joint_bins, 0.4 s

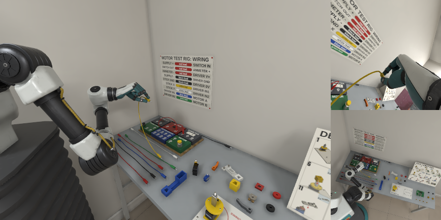R joints -10 23 121 -67 -101 62, 276 -482 326, -6 -78 -63, 14 -63 76, 0, tips 14 34 125, 17 54 126, 6 45 63, -10 43 56, -22 42 51. Torso joints 452. Base. Camera -459 -511 580, 91 -7 -41, -11 -99 -7

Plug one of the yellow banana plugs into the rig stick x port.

142 106 109 148 146 175 0 128 128 128 128 128 128 128 128 128 128 128 128 128 128 128 128 128 128 128
